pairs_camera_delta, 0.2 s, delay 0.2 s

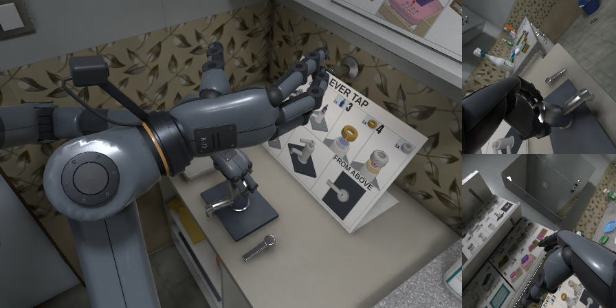R 38 -106 384, 33 -73 60, 94 22 -25, 96, tips 17 -13 122, 29 106 123, 6 107 125, -18 107 121. L 16 73 869, 22 52 82, -69 -51 51, 48, tips 17 -14 124, 26 -78 125, 6 -79 125, -13 -41 56. Camera 780, 0 -70 -72

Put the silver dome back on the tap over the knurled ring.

R: position x=+0 y=+0 z=+0 rotation rx=+0.0 ry=+0.1 rz=+0.1 | L: position x=+0 y=-14 z=-14 rotation rx=+0.1 ry=+0.0 rz=-0.1 grip=+10 thumb thumb_x=+0 thumb_y=+5 thumb_z=+0 index index_x=+1 index_y=-6 index_z=+0 middle middle_x=+0 middle_y=-6 middle_z=+0 ring ring_x=+0 ring_y=+1 ring_z=+5
